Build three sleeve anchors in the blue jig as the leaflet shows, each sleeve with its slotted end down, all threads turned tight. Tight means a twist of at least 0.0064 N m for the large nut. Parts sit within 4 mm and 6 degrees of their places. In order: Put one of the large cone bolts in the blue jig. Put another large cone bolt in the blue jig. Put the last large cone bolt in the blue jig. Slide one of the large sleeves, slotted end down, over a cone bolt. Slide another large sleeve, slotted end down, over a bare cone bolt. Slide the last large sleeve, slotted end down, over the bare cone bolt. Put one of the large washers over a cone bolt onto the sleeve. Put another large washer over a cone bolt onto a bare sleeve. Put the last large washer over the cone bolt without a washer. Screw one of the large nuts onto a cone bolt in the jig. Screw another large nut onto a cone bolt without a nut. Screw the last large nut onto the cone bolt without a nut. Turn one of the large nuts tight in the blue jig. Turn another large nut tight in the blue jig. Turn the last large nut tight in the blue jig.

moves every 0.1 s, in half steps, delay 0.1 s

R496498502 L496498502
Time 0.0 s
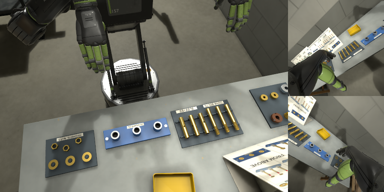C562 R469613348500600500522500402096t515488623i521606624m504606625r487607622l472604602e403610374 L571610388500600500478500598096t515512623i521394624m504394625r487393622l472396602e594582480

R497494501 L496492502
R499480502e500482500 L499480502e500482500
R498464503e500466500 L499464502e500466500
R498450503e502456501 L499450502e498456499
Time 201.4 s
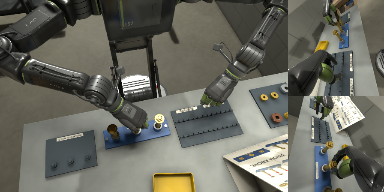C562 R494661309499600501590501456018t515528625i524561625m507562625r490542556l478542551e399601336 L566665336500600500573500568019t515477624i515429625m506457574r490460565l479461560e625604412

R499502502500580500500
R499500502499588502500
R499500502499598502500e571498466
R499500502500606500500e592498463
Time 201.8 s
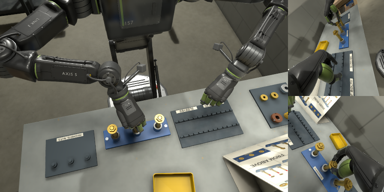C562 R494661309500600501550501414018t515528625i524562625m507562625r490542556l478542551e405601333 L566665335500600500573500568019t515477624i515429625m506457574r490460565l479461560e625603412

R499500504499608502500e601504464
R499500504501610503500e607504470
R499502504501610503500e607476480
R498500503501600503500e598448494
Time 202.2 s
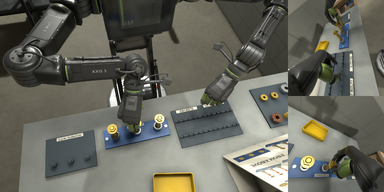C562 R495661309501600500474500404018t516529624i524562625m507561625r490542556l478542551e425601326 L566665335500600500573500568019t515477624i515429625m506457574r490460565l479461560e625603412

R498500503501562503500e563460499
R497500505502524501500e526486501
hold
hold
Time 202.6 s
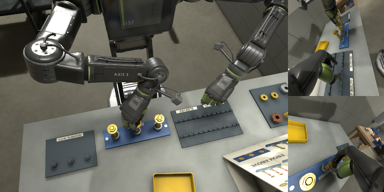C562 R495661309500600499432500427018t516529624i524562625m507561625r490542556l478542551e438593325 L566664335500600500573500568019t515477624i515429625m506457574r490460565l479461560e625603412

hold
R499500502502500501500t502512497r499501499
R499500502502504501500t501506499i499497499m500497499
R498500503500510500500t500499500i500501500m500501500r500499500e512490501
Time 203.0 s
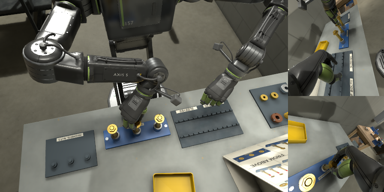C562 R495661309500600500432500427018t516529624i524562625m507561625r490542556l478542551e439593325 L566665335500600500573500568019t515477624i515429625m506457574r490460565l479461560e625603412

R498498503500514500500t500498500i500502500m500503500r501499501e515484503
R497492501500512500500t500496500i500504500m500504500e514480504
R497468501500508500500t500489500i500512500m500513500r500499502l500499502e507466507
R500446500500496500500i500514500m500514500r500499504l500499503e499456509
